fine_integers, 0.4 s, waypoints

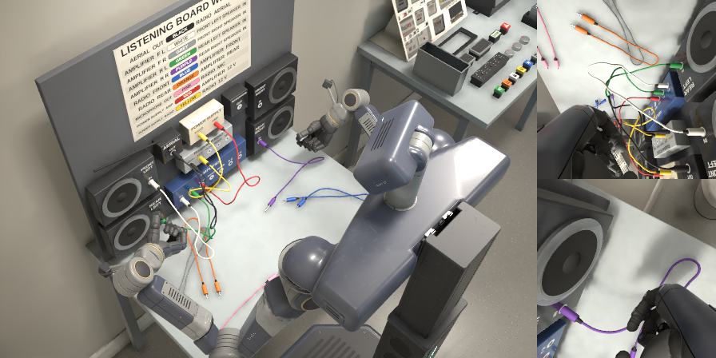R 534 -264 144, 31 91 -28, 18 -34 -92, 12, tips 17 28 106, 18 66 107, 6 43 74, -10 41 66, -22 39 60. L 490 272 329, 67 -73 12, 21 35 91, 12, tips 18 -28 106, 18 -67 108, 7 -44 74, -10 -40 66, -21 -39 59. Base. Camera -272 718 1571, 42 -45 -79, -71 -70 2
53427,-26413,14354,-18738,405,-4223,1212,1723,2760,10629,1753,6623,10727,641,4321,7441,-972,4063,6605,-2169,3928,5952,48966,27223,32949,12236,7812,2773,1243,1766,-2773,10614,1768,-6673,10788,664,-4359,7412,-958,-3986,6572,-2119,-3879,5930,0,0,0

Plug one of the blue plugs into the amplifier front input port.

45332,-25962,13904,-21418,-3748,-5017,1223,1713,2705,10651,1753,6605,10728,639,4395,7373,-973,4066,6620,-2145,3948,5900,48997,27220,32908,12238,7815,2775,1208,1760,-2811,10599,1799,-6680,10708,666,-4359,7421,-963,-3983,6561,-2100,-3871,5935,0,1,-3
